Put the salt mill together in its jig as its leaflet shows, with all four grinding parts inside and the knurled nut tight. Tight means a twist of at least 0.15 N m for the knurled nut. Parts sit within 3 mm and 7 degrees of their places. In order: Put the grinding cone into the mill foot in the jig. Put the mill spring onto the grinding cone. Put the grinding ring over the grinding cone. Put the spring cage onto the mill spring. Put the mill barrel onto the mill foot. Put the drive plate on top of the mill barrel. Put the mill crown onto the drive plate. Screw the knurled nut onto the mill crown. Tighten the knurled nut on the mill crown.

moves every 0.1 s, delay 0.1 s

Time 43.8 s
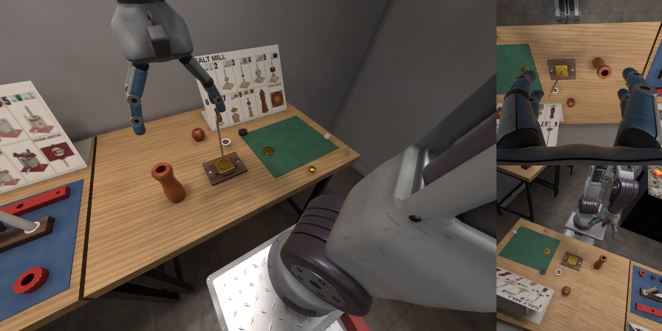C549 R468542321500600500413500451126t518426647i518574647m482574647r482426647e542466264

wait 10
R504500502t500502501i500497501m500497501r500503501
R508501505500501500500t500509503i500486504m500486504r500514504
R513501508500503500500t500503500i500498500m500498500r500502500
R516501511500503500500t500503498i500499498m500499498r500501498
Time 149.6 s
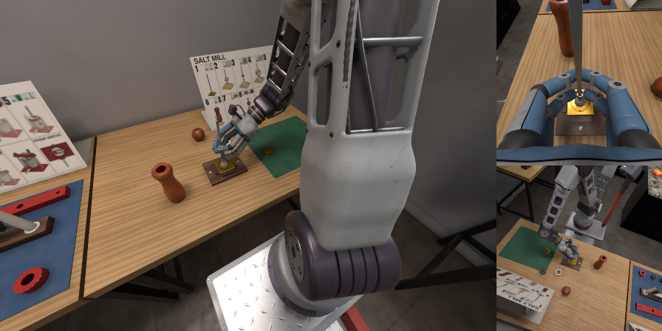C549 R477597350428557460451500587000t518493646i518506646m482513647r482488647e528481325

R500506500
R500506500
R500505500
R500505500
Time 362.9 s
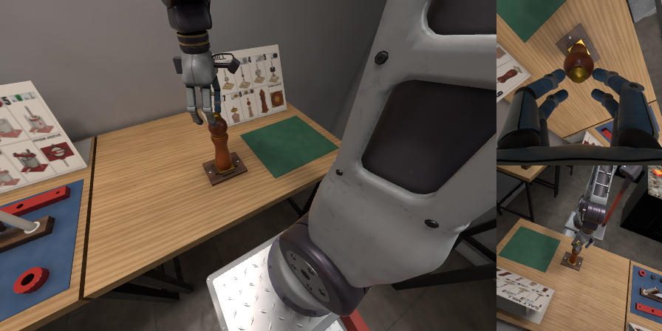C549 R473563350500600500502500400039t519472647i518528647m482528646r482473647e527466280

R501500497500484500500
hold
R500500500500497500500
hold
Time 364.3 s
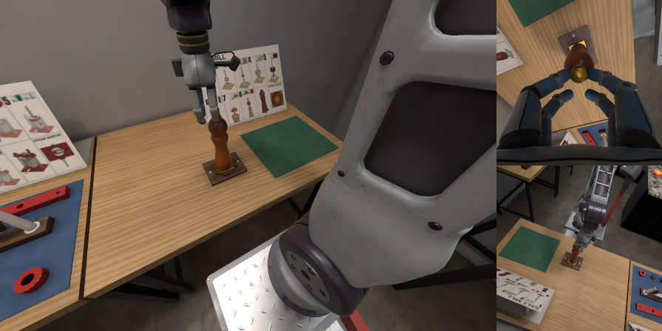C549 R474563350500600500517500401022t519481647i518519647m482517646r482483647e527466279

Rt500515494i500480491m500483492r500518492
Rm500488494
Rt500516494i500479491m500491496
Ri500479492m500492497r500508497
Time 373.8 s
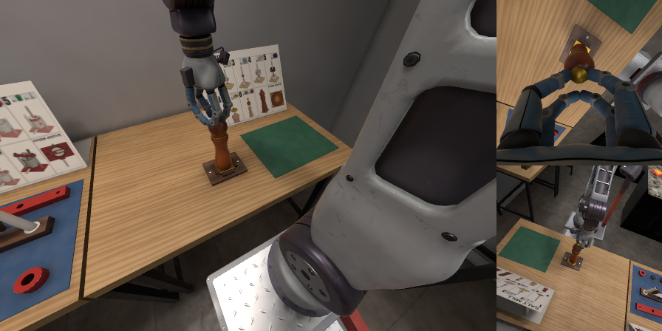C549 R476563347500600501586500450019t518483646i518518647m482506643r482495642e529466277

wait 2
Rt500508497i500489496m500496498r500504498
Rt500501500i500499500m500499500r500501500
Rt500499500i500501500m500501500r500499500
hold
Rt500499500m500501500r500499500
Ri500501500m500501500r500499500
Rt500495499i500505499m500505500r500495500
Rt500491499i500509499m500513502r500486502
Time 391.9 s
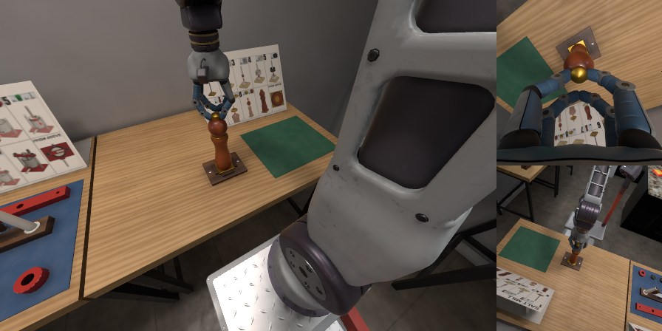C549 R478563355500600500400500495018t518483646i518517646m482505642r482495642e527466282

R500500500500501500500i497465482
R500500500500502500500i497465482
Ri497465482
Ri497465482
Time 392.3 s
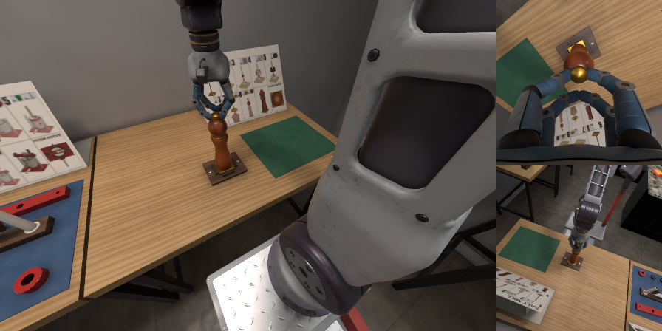C549 R478563355500600500400500497018t518483646i518517647m482505642r482495642e527466282

R500500500500502500500i497465482
R501500500500503500500i497465482
R501501500500503500500i497465482
R500501500500503500500i497465482
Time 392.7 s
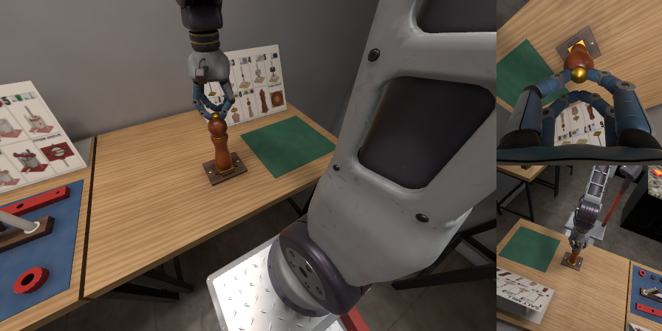C549 R478563355500600500400500500018t518483646i518517647m482505642r482495642e527466282

R500500500500503500500i497465482
R500500500500503500500i497465482
R500500500500503500500i497465482
Ri497465482
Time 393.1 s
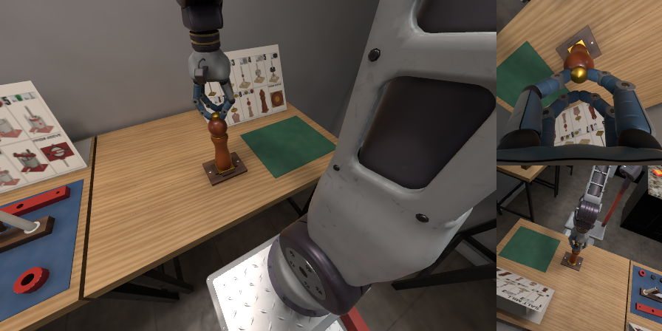C549 R478563355500600500400500503018t518483646i518517647m482505642r482495642e527466282

Ri497465482
Ri497465482
R500501500500502500500i497465482
Ri497465482
Ri497465482
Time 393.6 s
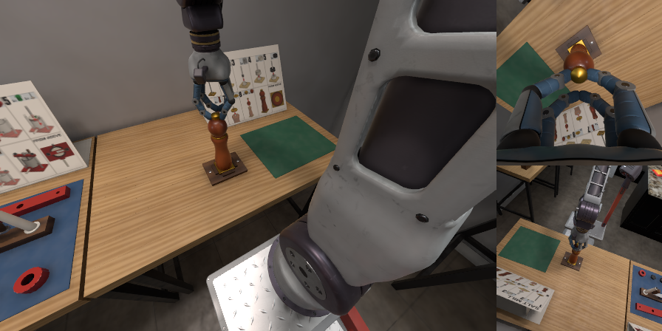C549 R478563355500600500400500504018t518483646i518517647m482505642r482495642e527466282

R500500500i497465482
R500500500500502500500i497465482
Ri497465482
Ri497465482
Ri497465482
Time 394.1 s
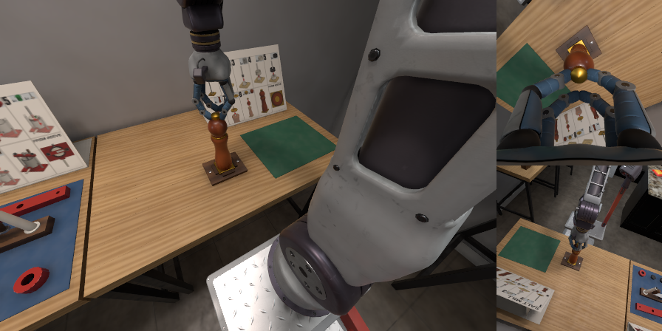C549 R478563355500600500400500506018t518483646i518517647m482505642r482495642e527466282

R500500500500502499500i497465482
Ri497465482
R500501500500501500500i497465482
Ri497465482
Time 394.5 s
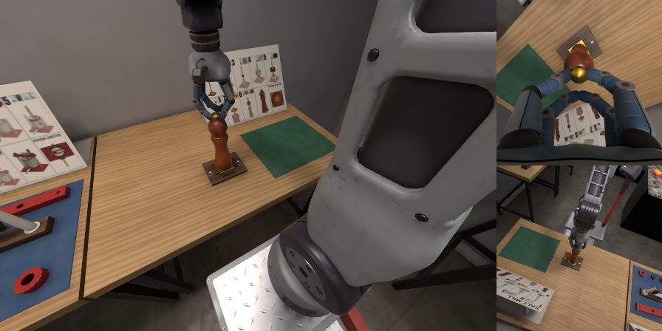C549 R478563355500600500400500507018t518483646i518517647m482505642r482495642e527466282

Ri497465482
Ri497465482
R500500500501503500500i497465482
R500500500501504500500i497465482
R500500500500505500500i497465482
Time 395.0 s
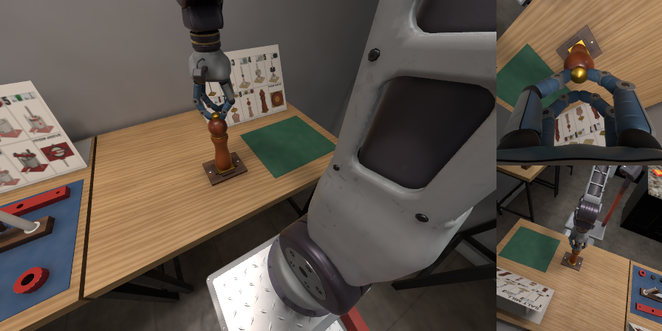C549 R478563355500600500400500509018t518483646i518517647m482505642r482495642e527466281

R500500500500506500500i497465482
R501500500500506500500i497465482
R501500500500506500500i497465482
R501500500500506500500i497465482
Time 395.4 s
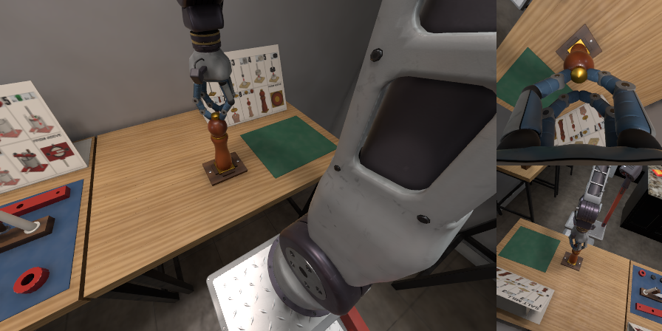C549 R479563355500600500401500514018t518483646i518517647m482505642r482495642e527466281

R500500500500506500500i497465482
R500500500500505500500i497465482
R500500500500505500500i497465482
R500500500500505500500i497465482
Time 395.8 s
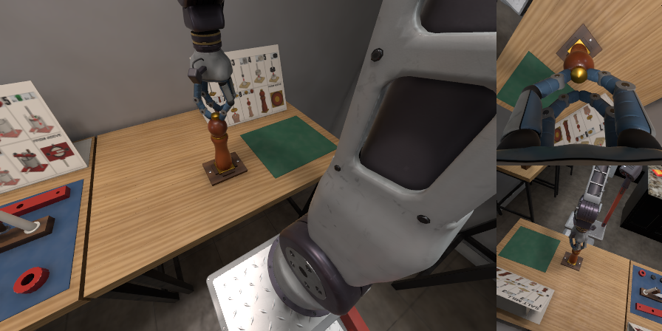C549 R479563355500600500402500522018t518483646i518517647m482505642r482495642e527466281

R500500500500506500500i497465482
R501500500500506500500i497465482
R501500500500506500500i497465482
R501500499500506500500i497465482
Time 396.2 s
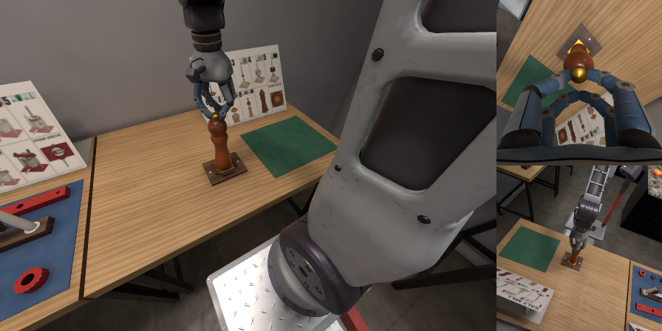C549 R479563355500600500404500529018t518483646i518517647m482505642r482495642e527466281

R501500499500506500500i497465481
R500500500500505500500i497465481
R500500500500505500500i497465481
R500500500500506500500i497465482
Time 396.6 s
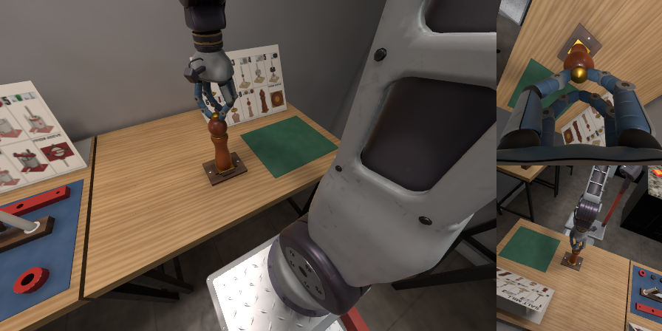C549 R480563355500600500406500535018t518483646i518517647m482505642r482495642e527466281

R501500499500506500500i497465482
R501501500500506500500i497465482
R501501500500506500500i497465481
R501500500500506500500i497465481
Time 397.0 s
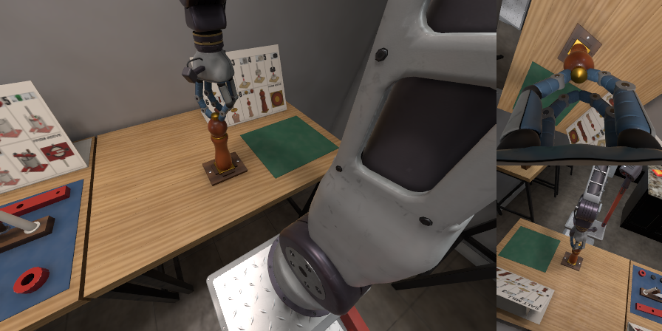C549 R480563355500600500409500541018t518483646i518517647m482505642r482495642e528466281

R500500500500505500500i497465482
R500500500500505500500i497465482
R500500500500506500500i497465482
R500500500500506500500i497465482
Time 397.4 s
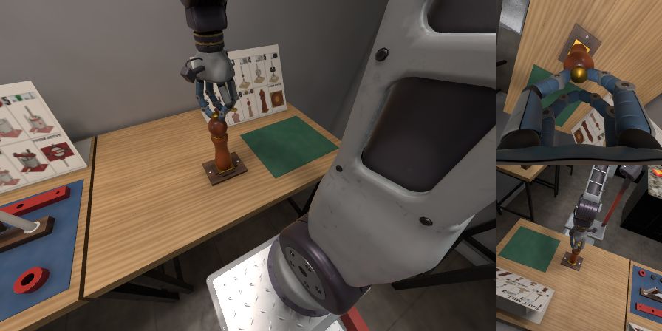C549 R480563355500600500412500548018t518483646i518517647m482505642r482495642e528466280

R500500500500506500500i497465482
Ri497465482
R500500500500503500500i497465482
R500500499500503500500i497465482
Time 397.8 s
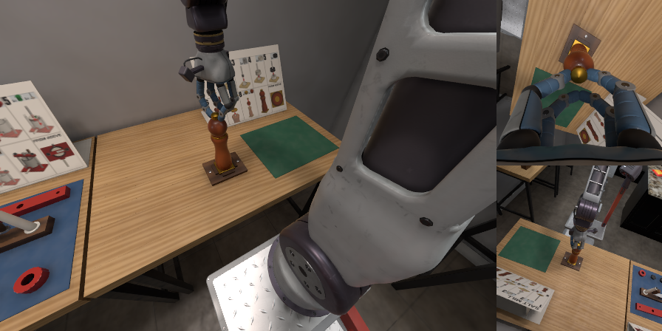C549 R480563355500600500415500553018t518483646i518517647m482505642r482495642e528466280

Ri497465482
R500500500500502500500i497465481
R500500500500503500500i497465481
R500500500500504500500i496465481
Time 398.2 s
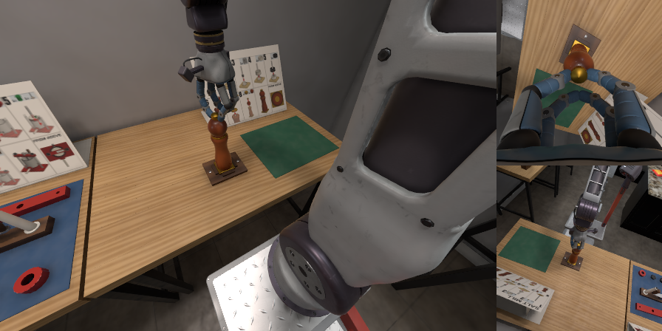C549 R481563355500600500416500555018t518483646i518517647m482505642r482495642e528466280

R500500500500505500500i496465481
R500500500500504500500i496465481
R500500500500503500500i496465481
R500501500500503500500i496465481
